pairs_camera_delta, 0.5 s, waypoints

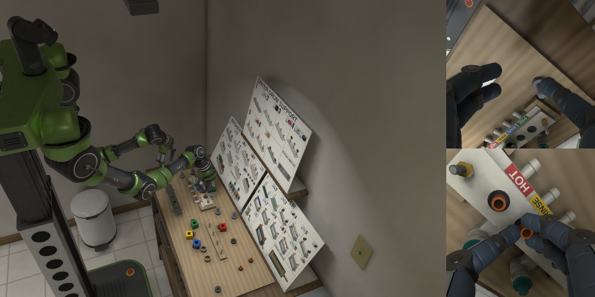R -96 207 1759, -16 75 64, -96 -26 7, 2, tips 0 -8 144, 12 9 146, -12 11 146. L -287 68 1806, -3 76 64, 54 -53 65, 39, tips 0 29 146, 12 -27 146, -12 -27 146. Base. Camera 1353, 4 -76 -65

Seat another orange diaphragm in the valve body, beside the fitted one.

R: position x=+1 y=-2 z=+0 rotation rx=+0.0 ry=+0.0 rz=+0.0 grip=-2 thumb thumb_x=+0 thumb_y=+2 thumb_z=+0 index index_x=+0 index_y=-2 index_z=-1 middle middle_x=+0 middle_y=-2 middle_z=+0 | L: position x=+0 y=+0 z=+0 grip=+1 thumb thumb_x=+0 thumb_y=+0 thumb_z=+0 index index_x=+0 index_y=+0 index_z=+0 middle middle_x=+0 middle_y=+0 middle_z=+0 | base forward=+0 left=+0 turn_left=+0.0
